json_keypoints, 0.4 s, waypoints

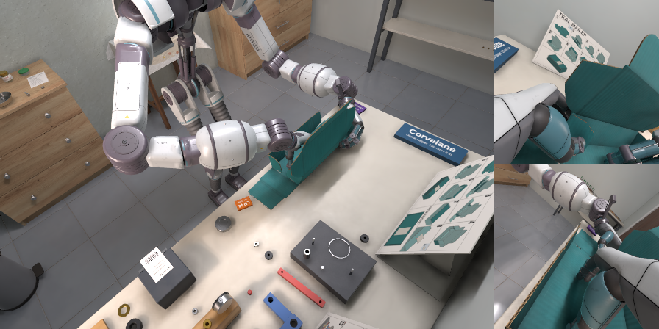R 618 -51 22, 14 2 -99, 3 100 2, 103, tips 17 -4 153, 27 116 156, 6 123 155. L 684 104 37, -3 -91 -40, -100 3 0, 18, tips 22 -41 152, 30 -79 154, 6 -80 154. Base. Camera 1032 -674 907, -49 41 -77, 73 68 -10
{"right": {"points": [600.8, -53.6, 140.9, 615.8, -112.8, 20.7, 620.1, 10.0, 23.6], "thumb": [17.5, -3.8, 153.4], "index": [27.1, 115.9, 155.8], "middle": [5.7, 123.1, 154.5]}, "left": {"points": [687.0, 213.5, 86.0, 664.5, 104.4, 37.4, 702.8, 103.3, 37.4], "thumb": [21.7, -40.7, 152.0], "index": [29.9, -78.9, 154.1], "middle": [6.0, -80.0, 153.7]}, "base": [0.0, 0.0, 0.000]}

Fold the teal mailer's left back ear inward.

{"right": {"points": [600.8, -52.7, 120.0, 614.3, -117.5, 0.9, 619.3, 11.4, 1.3], "thumb": [21.0, -5.6, 153.4], "index": [30.0, 122.8, 154.8], "middle": [5.8, 123.6, 154.5]}, "left": {"points": [685.1, 227.3, 86.9, 662.2, 118.8, 37.4, 700.6, 117.4, 37.4], "thumb": [21.5, -40.6, 151.5], "index": [29.9, -77.9, 153.9], "middle": [6.0, -79.8, 153.7]}, "base": [0.1, -0.1, 0.000]}
